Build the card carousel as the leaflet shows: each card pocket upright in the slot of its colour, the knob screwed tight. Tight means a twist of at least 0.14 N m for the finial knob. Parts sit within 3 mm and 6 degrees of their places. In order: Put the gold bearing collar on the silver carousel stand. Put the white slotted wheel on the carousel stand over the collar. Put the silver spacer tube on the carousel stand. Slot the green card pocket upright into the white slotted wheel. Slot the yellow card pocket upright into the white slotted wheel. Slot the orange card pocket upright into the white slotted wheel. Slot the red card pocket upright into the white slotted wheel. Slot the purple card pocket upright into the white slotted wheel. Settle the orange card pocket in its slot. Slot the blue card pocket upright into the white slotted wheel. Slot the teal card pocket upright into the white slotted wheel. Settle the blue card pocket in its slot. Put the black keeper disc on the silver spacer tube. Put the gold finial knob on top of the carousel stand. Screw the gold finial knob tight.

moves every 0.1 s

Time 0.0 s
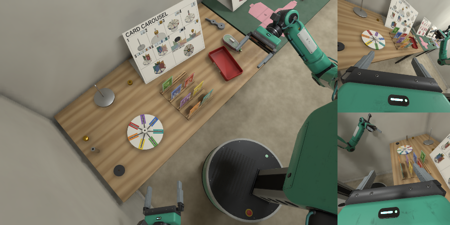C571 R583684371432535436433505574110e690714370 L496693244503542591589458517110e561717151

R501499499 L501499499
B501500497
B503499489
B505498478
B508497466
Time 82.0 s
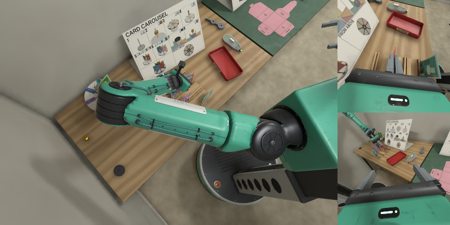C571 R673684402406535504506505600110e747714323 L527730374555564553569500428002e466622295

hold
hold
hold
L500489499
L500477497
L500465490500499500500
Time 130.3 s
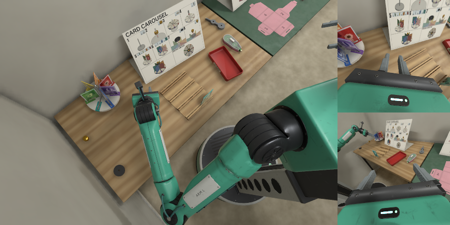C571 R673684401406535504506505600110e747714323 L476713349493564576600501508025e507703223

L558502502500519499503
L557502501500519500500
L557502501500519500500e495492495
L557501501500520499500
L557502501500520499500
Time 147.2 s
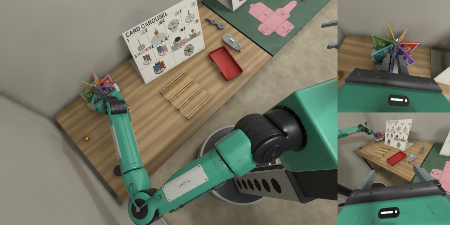C571 R673684401406535504506505600110e747714323 L420720345448564557574500567028e483676228

L501483499
L501486500
L501492500
hold
hold
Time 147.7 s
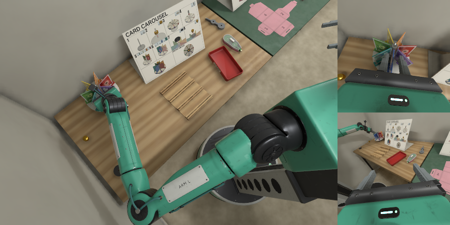C571 R673684401406535504506505600110e747714323 L420715346449564557574500567028e482675228

L502495493500500500505
L503493485500500501508
L506500471501499501500e519509478
L509509460501498501507e529513469
L510514453e535514466
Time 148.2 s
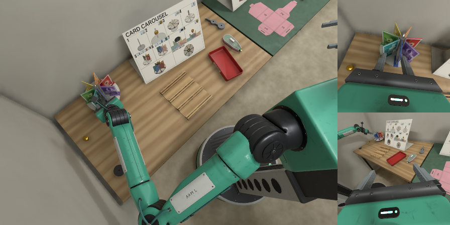C571 R673684401406535504506505600110e747714323 L423717331447563556573500569043e491679219

L510514452501499501507
L510515452501498501500e543520471
L510515452501498501507e548526476
L511515453501498501500e551527481
L511516452501498501507e550521483
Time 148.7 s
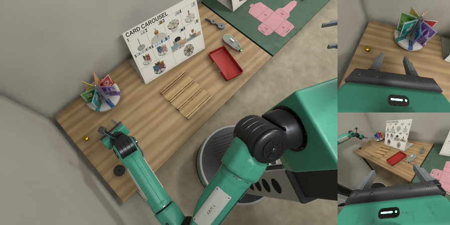C571 R673684401406535504506505600110e747714323 L429725305444562556571500571064e516690204

L510515452e548517485
L510515452501499501507e547516489
L510516452501498501500e547514491
L510516452501498501507e544510493
L510515453e542510496
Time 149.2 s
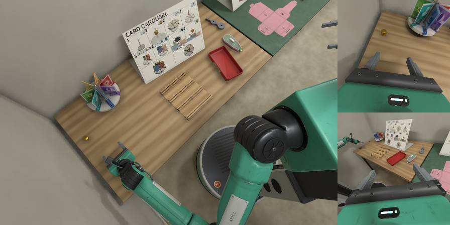C571 R673684401406535504506505600110e747714323 L434734278442560555569500572078e542698198

L510516453500498501505e539510499
L509519457e533507500
L508522462501499501500e529513507
L505521477e520515510
L502519491e508510508
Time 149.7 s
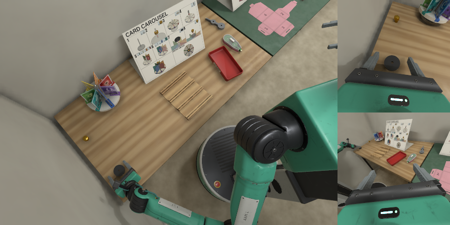C571 R674684401406535504506505600110e747714323 L439745260440558555568500574083e559704200

L500511498
hold
hold
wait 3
L499500500
hold
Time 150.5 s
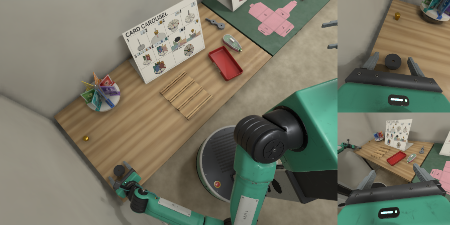C571 R674684401406535504506505600110e747714323 L438747260440558555568500574083e559705201

hold
L500500500
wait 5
L500507501500499500489
L500513502
L500509501
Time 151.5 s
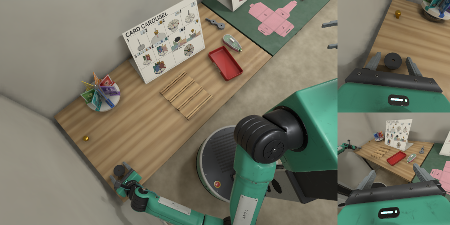C571 R674684401406535504506505600110e747714323 L438750260440558554567500574072e559706202

hold
hold
hold
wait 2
L500500500500500500460
L500500500500500500460
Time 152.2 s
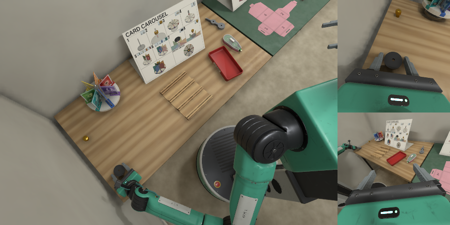C571 R674684401406535504506505600110e747714323 L438750260440558554567500574053e559707202

L500500500500500500460
L500500499500500500490
L500500499500500500490
L500500500500500500490
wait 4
L499490501
L499481505
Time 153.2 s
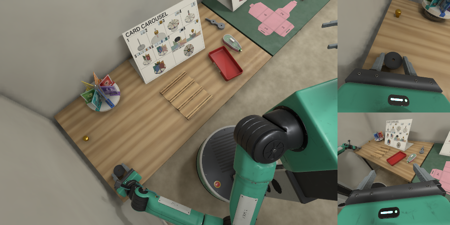C571 R673684401406535504506505600110e747714323 L438749261440558554567500574053e559706202

L496476519500502500500
L492474534500503500500
L491476543500503500500
L490478546500503500500
L490479546500503500500
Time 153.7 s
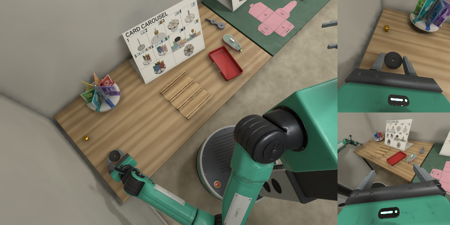C571 R673684401406535504506505600110e747714323 L434736279442558557570500571053e548707204

L490479546500503500500
L490478546500503500500
L491478547501503500500
L491479546501503500500
L491479546500503500500
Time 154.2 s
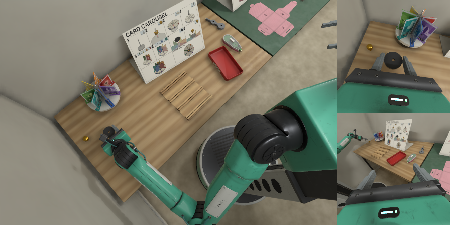C571 R673684401406535504506505600110e747714323 L428725305445558560574500567053e530711215

L490478546500503500500
L490478546500503500500
L491478545500503500500
L492478545501503500500
L491479544501503500500
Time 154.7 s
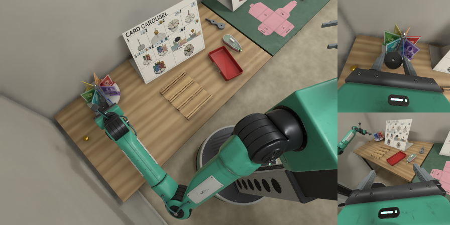C571 R673684402406535504506505600110e747714323 L423713331449558563578500563053e510710230

L491481541500503500500
L492490531
L493499519
L496502508
hold
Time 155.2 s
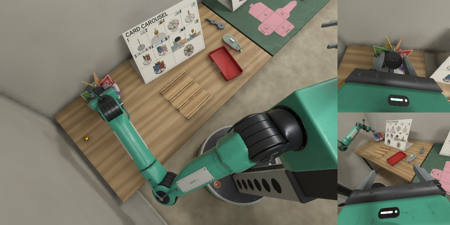C571 R673684402406535504506505600110e747714323 L418710346451559564579500561053e499708241

hold
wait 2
L501499499
L502499499
hold
hold
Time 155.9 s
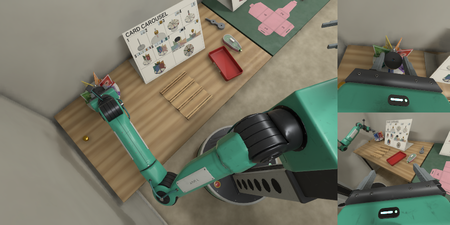C571 R673684401406535504506505600110e747714323 L418710346451558564579500561053e499708241

hold
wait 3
L494499507
L487499516
L483499522
L484500523
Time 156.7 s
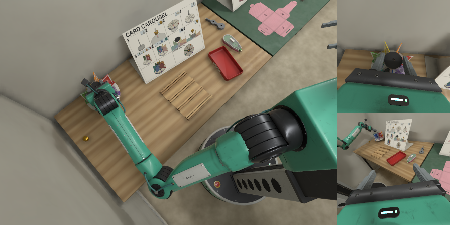C571 R673684402406535504506505600110e747714323 L412710353451559564579500561053e494706246

L490502515
L496506505
L500509499
L501511499
L501511500
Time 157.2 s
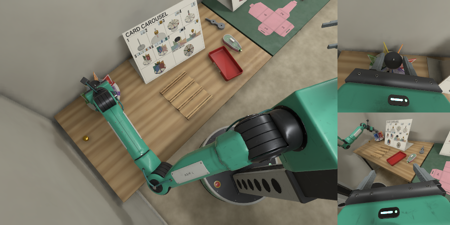C571 R673684401406535504506505600110e747714323 L410715356451558564579500561053e493706250

L501508500
L501504499
hold
hold
L500501499500500500515
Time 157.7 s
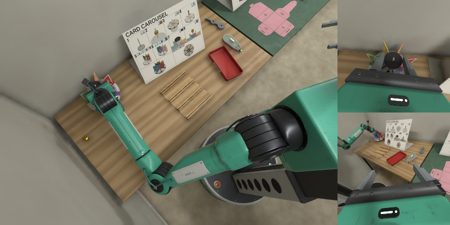C571 R673684401406535504506505600110e747714323 L410716356450558564579500561054e494707250

hold
hold
hold
hold
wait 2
L503489497
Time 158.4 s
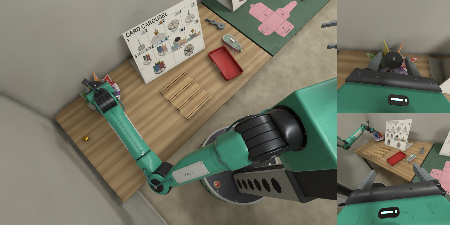C571 R673684401406535504506505600110e747714323 L410717356450558564579500561068e494707250

L504481492499501500489
L502486483495505500500
L498495476491510499496
L495502473488512498500
L493506473487512498500
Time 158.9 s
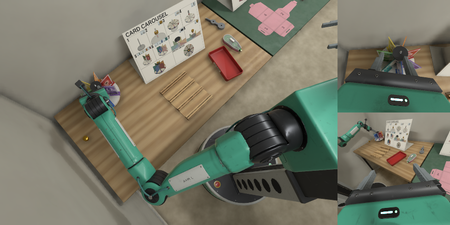C571 R673684401406535504506505600110e747714323 L409713345461568562587507548056e489698242

L492507473487513499500
L493506473487513499500
L493506472487512498500
L492507472487512498500
L492507472487513499500
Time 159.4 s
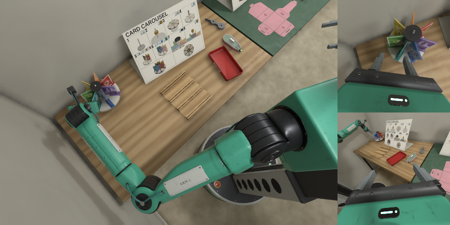C571 R673684401406535504506505600110e747714323 L405717330477583550596512523056e483685237

L492506472487513499500
L492507471487512498500
L493509472487512498500
L493511473487513499500
L493512474487513499500
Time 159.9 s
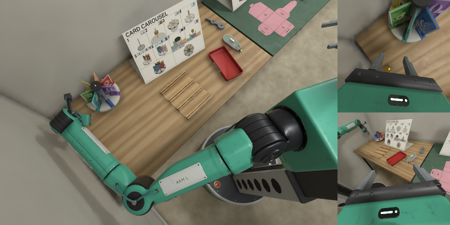C571 R673684401406535504506505600110e747714323 L400723315490594532599512495056e478675237

L493514475487512499500
L494516476487512499500
L494517477486512499500
L494518478487512499500e491490514
L494521478488512499500
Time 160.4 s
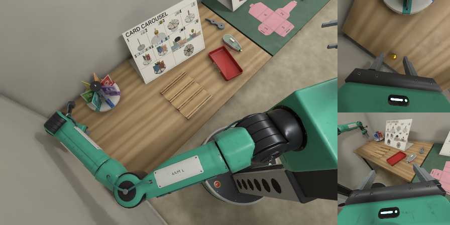C571 R673684401406535504506505600110e747714323 L396733302498600509595504470056e473667242

L495523480489511499500
L497521488493507499500
L500519495497503500500
L502511498
hold
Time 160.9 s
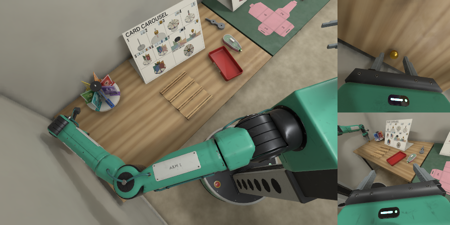C571 R673684401406535504506505600110e747714323 L395743297500600500592500461056e472669248

L501498500
L501498500500500500500
hold
hold
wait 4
L501506499500500500493
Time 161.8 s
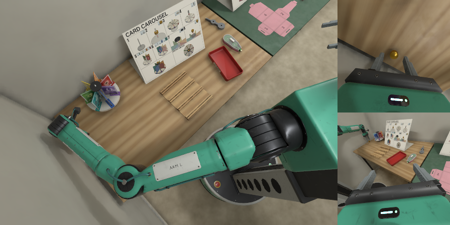C571 R673684401406535504506505600110e747714323 L395743297500600500592500461056e472669248

L501514499500500500486
L502516500
L502513499
L502507499
hold
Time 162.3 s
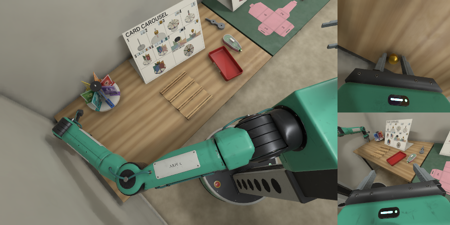C571 R673684401406535504506505600110e747714323 L395750297500600500592500461042e472673250

hold
hold
hold
L501499500500500500460
L501499500500500500460
L501499499500500500470
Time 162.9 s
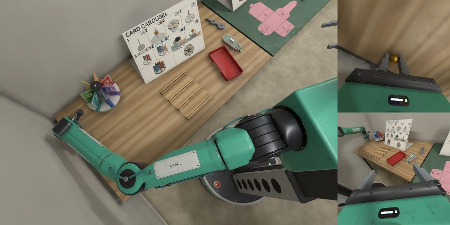C571 R673684401406535504506505600110e747714323 L395750297500600500592500461026e472673250

hold
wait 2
L501489499
L501479500500498501500
L503471505500493500500e497488494
L504469510500487500500e497490497
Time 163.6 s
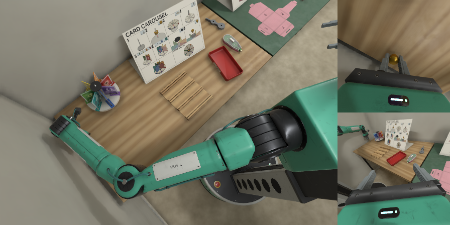C571 R673684401406535504506505600110e747714323 L396743298500600500594500466026e472669248

L505472513500484500500
L505475513500483500500
L505477514500482499500
L505477514500482500500
L505477514500482500500
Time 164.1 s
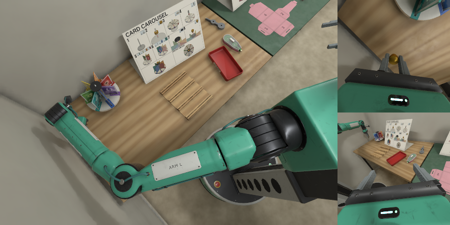C571 R673684401406535504506505600110e747714323 L398730306500600500600500499026e470664248

L506478513501482500500
L506479514501482500500
L506480515500482500500e498502509
L506481517500482499500
L507484519500482499500
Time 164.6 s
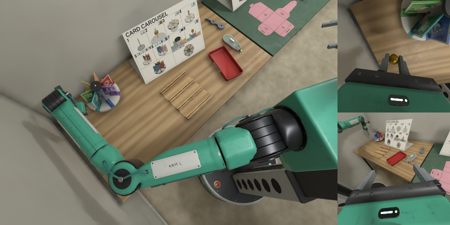C571 R673684401406535504506505600110e747714323 L400719315500600500594500533026e469663252

L507486520500483500500
L507487522500483500500
L508489522500482500500
L508491523500482500500
L508491523500482500500
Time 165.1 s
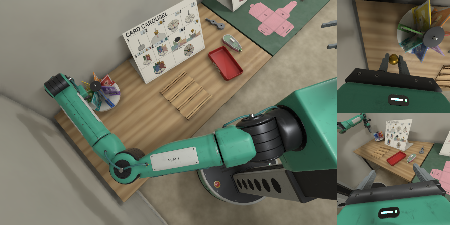C571 R673684401406535504506505600110e747714323 L403714327500600500577500563026e468667260

L508490523500482500500
L508490523500482500500
L508490523500482500500
L508490523500483500500
L508490523501483500500e502509524
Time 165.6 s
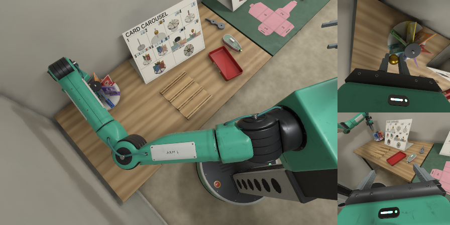C571 R673684401406535504506505600110e747714323 L407709340500600500551500586026e468671272

L508490523501482500500
L508490522500482500500
L507489521500483501500
L507489519500484500500
L505494513500488500500
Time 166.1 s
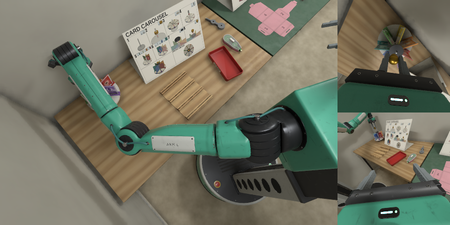C571 R673684401406535504506505600110e747714323 L410704353500600500520500598026e469673284

L503500507500493500500
L502501503500497500500
hold
hold
hold
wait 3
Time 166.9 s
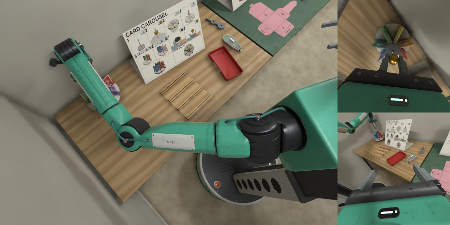C571 R673684401406535504506505600110e747714323 L411705355500600500513500599026e469673286

L501499499500478500500e499497499
L501499499500455500500
L501498499500449499500e500498500
L502498499500449499500
L501498499500448500500
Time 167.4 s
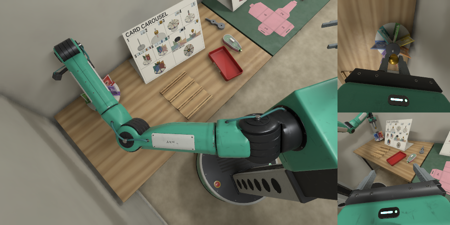C571 R673684401406535504506505600110e747714323 L411705355500600500436500577026e469673286

L501499500500448500500e500499501
L501499499500448499500
L501498498500449499500
L502499499500449499500
L501499500500452500500
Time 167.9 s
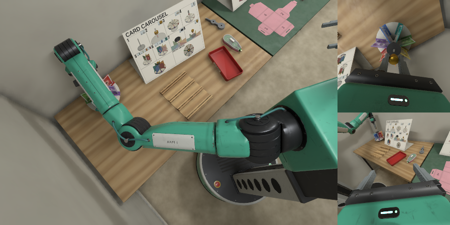C571 R673684401406535504506505600110e747714323 L411705355500600500401500489026e470674287

L501498499500470500500
L501498499500490500500
hold
L501499500500500500500
hold
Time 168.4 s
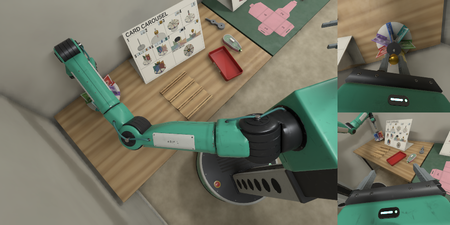C571 R673684401406535504506505600110e747714323 L411705355500600500404500471026e470675288

L501498499
hold
hold
hold
L502506497
L504512495
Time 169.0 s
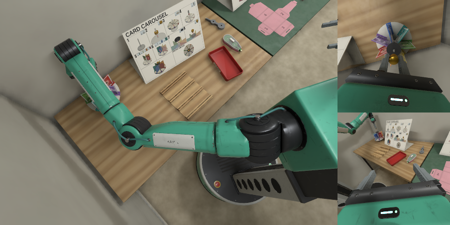C571 R673684401406535504506505600110e747714323 L411706354500600500404500472026e470676287

L503512495
L502510496
L502508498
L501506499
L501505500
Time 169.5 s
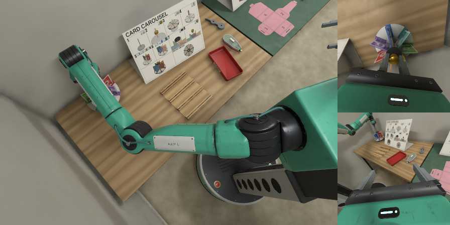C571 R673684401406535504506505600110e747714323 L412712353500600500404500472026e471678285

L501505499
L501506499
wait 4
L501505500
L501504499
hold
L501503498
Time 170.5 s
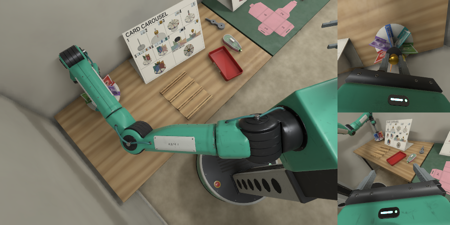C571 R673684402406535504506505600110e747714323 L412712353500600500404500472026e471678285

hold
L500503499
hold
hold
L500503500
L500503501
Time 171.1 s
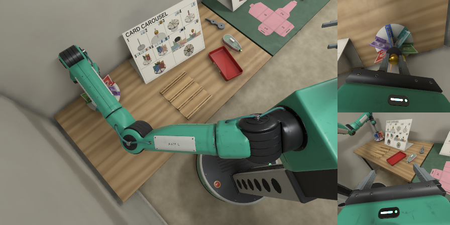C571 R674684401406535504506505600110e747714323 L412712353500600500404500472026e471678285

L501503501
L502503500
L502503500
hold
L503503500
L504503499
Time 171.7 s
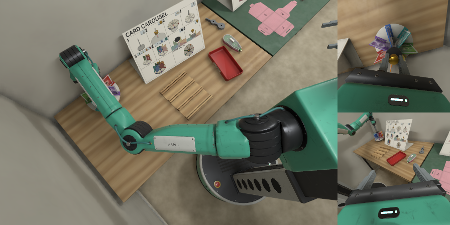C571 R673684401406535504506505600110e747714323 L412712353499600500404499471026e471678285

L503503498
L501503497
L500503497
L499503497
L498503496
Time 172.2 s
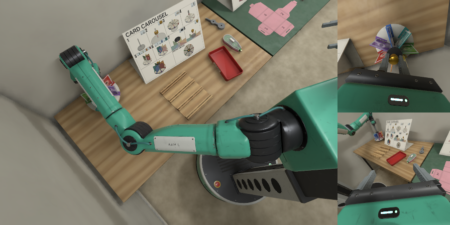C571 R674684402406535504506505600110e747714323 L412712353500600501404500472026e471678284

L497503497
hold
L498503499
L498503501
L499503502
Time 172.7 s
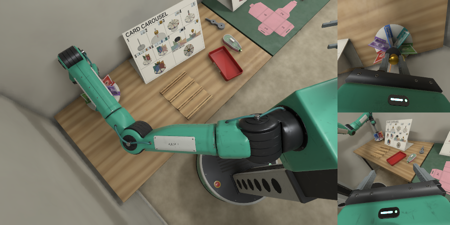C571 R674684401406535504506505600110e747714323 L411712352500600500404500472026e471678285

L500503502
L501503503
L502503504
L502503503
L502502501
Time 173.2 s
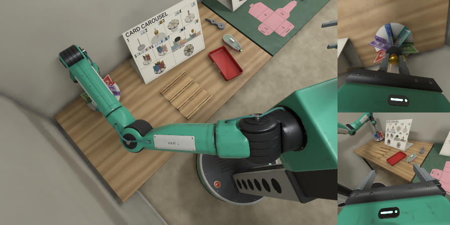C571 R673684402406535504506505600110e747714323 L411713354500600499404500472026e471678286

L502499499
L502500499
L501501499500500500500
L502501499
L502502499499500500500
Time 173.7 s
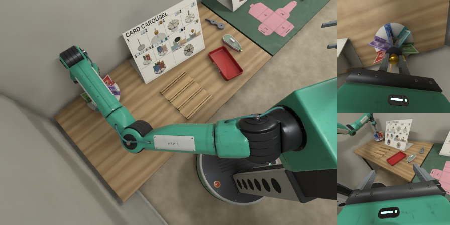C571 R673684401406535504506505600110e747714323 L411713354500600500404500472026e471678285

hold
L501503499499500499500
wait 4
L500499499500500500500
hold
hold
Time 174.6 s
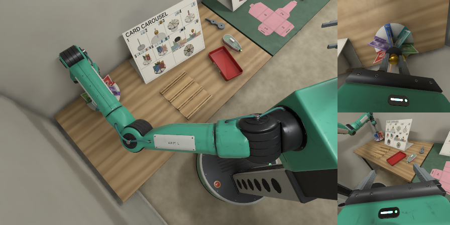C571 R673684401406535504506505600110e747714323 L411713354500600499404500472026e471678286

hold
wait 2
L500500499500514500500
L500500499500533500500
L500501499500543500500
L501501499500545500500
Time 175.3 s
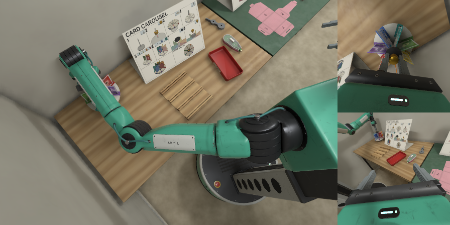C571 R673684401406535504506505600110e747714323 L411713354500600499401501513026e470676285

L501501499500545500500
L501502500500546500500
L501501500500546500500
L501501499500546500500
L501501499501546500500
